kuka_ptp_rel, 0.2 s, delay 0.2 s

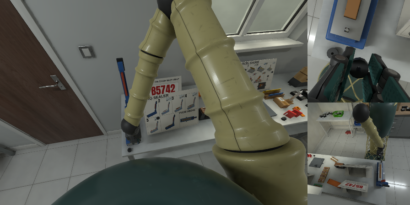R joints 122 -8 36 130 -112 -32 136, 454 60 136, 14 0 -99, 4 -100 0, 23. Torso joints 804. Base. Head -8 49. Camera 127 -11 849, 65 -9 -76, -13 -99 0

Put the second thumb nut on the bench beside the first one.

PTP_REL {A1 -3.78, A2 -0.57, A3 -1.53, A4 -1.88, A5 -3.44, A6 -1.09, A7 1.83}
GRIP(18.7)
SET_torso({t1 1.7})
